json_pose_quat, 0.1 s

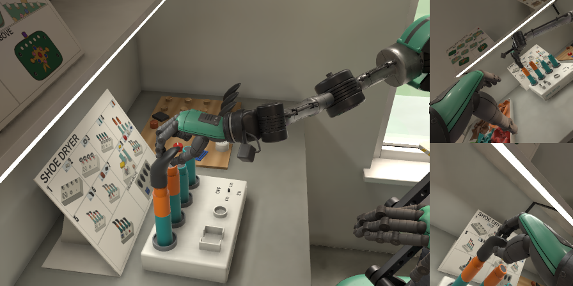R 783 -133 304, 49 -34 -80, 65 -48 60, 16, tips 16 30 124, 24 61 125, 6 61 125, -10 43 56, -22 42 51. L 553 245 311, 41 -46 -79, -52 59 -62, 96, tips 15 12 123, 21 -106 124, 4 -106 125, -13 -107 122, -28 -104 102. Base. Camera 988 580 806, -33 -77 -54, -92 39 1
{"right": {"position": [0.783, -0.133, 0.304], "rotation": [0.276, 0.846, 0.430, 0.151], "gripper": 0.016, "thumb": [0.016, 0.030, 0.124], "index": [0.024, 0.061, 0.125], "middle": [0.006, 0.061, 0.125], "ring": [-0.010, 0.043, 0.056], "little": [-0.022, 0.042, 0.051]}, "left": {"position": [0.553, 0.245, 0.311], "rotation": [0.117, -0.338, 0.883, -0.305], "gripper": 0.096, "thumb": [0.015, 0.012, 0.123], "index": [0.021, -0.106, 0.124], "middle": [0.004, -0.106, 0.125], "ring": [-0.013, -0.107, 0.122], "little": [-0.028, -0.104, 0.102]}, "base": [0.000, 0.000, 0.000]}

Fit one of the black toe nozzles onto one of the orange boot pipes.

{"right": {"position": [0.782, -0.134, 0.303], "rotation": [0.272, 0.850, 0.427, 0.148], "gripper": 0.001, "thumb": [0.019, 0.052, 0.117], "index": [0.022, 0.050, 0.122], "middle": [0.005, 0.050, 0.121], "ring": [-0.011, 0.043, 0.056], "little": [-0.021, 0.041, 0.052]}, "left": {"position": [0.553, 0.245, 0.312]}}
